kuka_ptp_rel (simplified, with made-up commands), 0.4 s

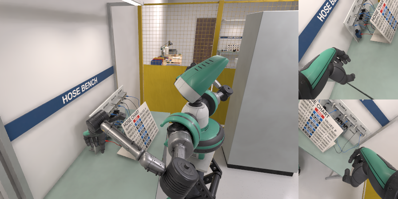R joints 103 114 -67 110 -66 88 157, 293 -482 382, 0 0 -100, 90 43 0, 10, tips 17 29 106, 17 65 108, 7 43 74, -10 40 66, -22 39 59. L joints 80 118 -52 113 123 -78 -23, 301 456 386, -1 -2 -100, -91 42 0, 42, tips 15 -18 124, 21 -75 126, 4 -75 125, -13 -75 121, -27 -78 109. Torso joints 335. Base. Camera -210 865 886, 48 -78 -40, -85 -52 -1

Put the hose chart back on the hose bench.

R: PTP_REL {A1 0.02, A2 0.08, A3 0.00, A4 0.02, A5 0.04, A6 0.01, A7 -0.05}
R: GRIP(10.6)
L: PTP_REL {A1 0.87, A2 1.89, A3 -2.28, A4 -2.37, A5 0.68, A6 -0.32, A7 -4.84}
